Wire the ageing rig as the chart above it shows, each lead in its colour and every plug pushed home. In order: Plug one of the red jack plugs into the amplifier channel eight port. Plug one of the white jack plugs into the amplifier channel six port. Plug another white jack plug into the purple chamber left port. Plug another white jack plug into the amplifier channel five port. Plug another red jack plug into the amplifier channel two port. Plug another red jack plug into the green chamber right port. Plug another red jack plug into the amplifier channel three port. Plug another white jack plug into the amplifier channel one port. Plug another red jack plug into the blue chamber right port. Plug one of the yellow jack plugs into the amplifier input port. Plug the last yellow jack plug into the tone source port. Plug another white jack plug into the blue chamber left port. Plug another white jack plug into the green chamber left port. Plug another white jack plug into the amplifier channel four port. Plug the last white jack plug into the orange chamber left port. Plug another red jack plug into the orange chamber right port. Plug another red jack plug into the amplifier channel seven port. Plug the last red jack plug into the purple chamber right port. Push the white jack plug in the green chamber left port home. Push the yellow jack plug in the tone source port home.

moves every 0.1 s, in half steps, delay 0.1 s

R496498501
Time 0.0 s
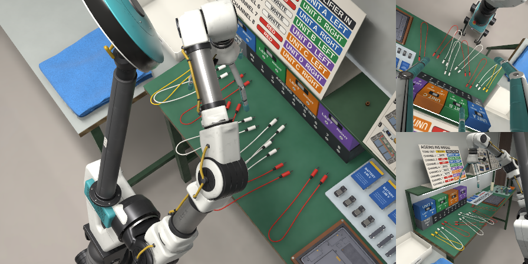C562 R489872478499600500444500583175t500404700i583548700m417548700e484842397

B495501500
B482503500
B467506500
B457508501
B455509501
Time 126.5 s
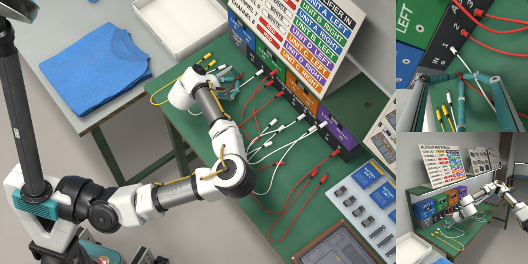C562 R495957534554564554455576454011t500480700i508503698m492503698e490886415

Ri482495493m518495493
Ri484499494m517499494
Ri484500495m517500494
hold
hold
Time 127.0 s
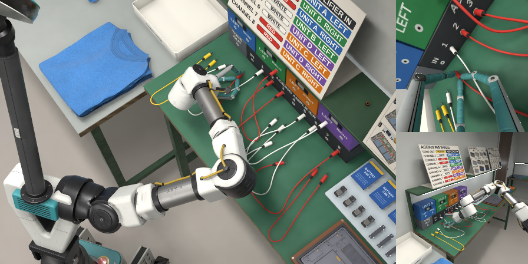C562 R495958534554564554455576454013t500475700i507499697m493499696e490886415

hold
hold
R492480496
R486458496499504498500
R477432508499510498500
R472414524500516500500
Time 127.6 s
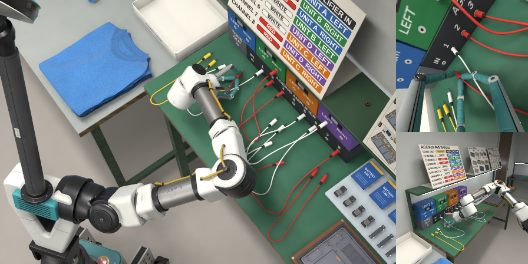C562 R494955534554564554455576454013t500475700i507499697m493500696e490885415

R473404539500520500500e461442561
R477404544500522500500e459448566
R487414544500518500500e463458559
R499430542500512500500
R512456536
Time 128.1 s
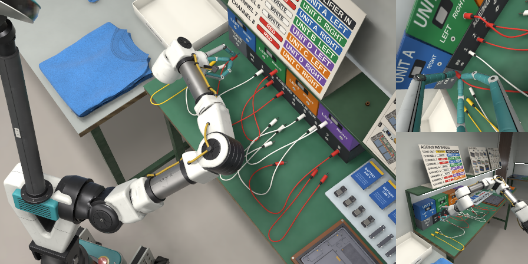C562 R490936541561565546449576461012t500475700i507499697m494500696e482873427

R520480527
R516494516
hold
hold
hold
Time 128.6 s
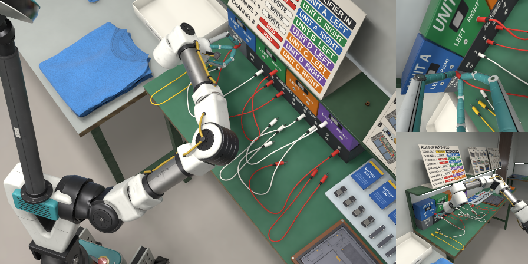C562 R493931547562565544448576462012t500475700i507499697m494500696e479871431

hold
hold
R503498503501510497500
R507498508501516497500
R508498512500514500500
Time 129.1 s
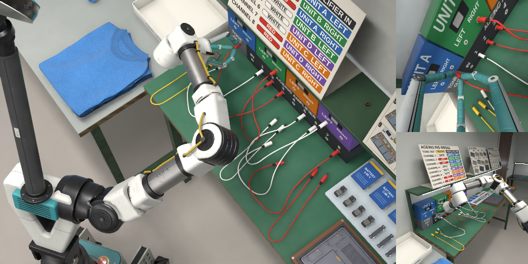C562 R494930547563564544448577463012t500475700i507499697m494500696e479870432

R509498509
R510494505500502500500
R508496506
R506494506
R506494506
